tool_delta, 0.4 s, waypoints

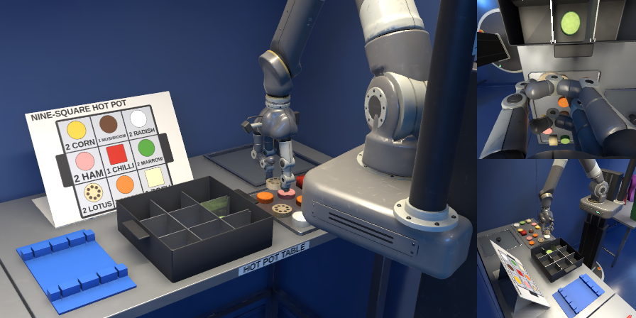R 107 580 1317, 0 100 -1, -52 1 86, 50, tips 0 -50 186, 30 -26 120, 0 23 191, -30 -25 120. Base. Camera 725, 1 38 92, 100 -3 0

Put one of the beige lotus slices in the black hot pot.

R644466499503501537497t500501500i500500500m500499500r500500500
